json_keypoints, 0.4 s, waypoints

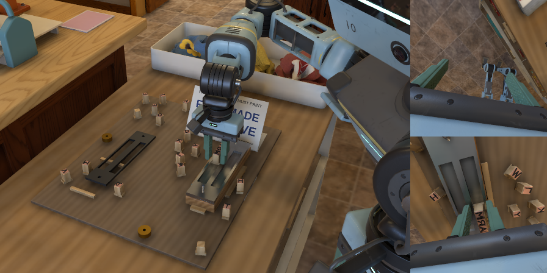R 398 -311 63, 0 0 -100, 79 -62 0, 29. L 414 307 329, 0 0 -100, 0 -100 0, 110. Base. Camera 630 496 737, -20 -78 -59, -97 23 2
{"right": {"points": [397.7, -310.9, 182.8, 378.6, -296.2, 62.7, 417.2, -326.6, 62.9]}, "left": {"points": [414.3, 307.2, 449.1, 414.4, 242.2, 329.2, 414.3, 372.2, 329.1]}, "base": [0.0, 0.0, 0.000]}

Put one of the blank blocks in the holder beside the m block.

{"right": {"points": [397.6, -310.9, 188.8, 380.1, -297.4, 68.7, 415.6, -325.4, 68.9]}, "base": [-0.5, 0.0, 0.000]}
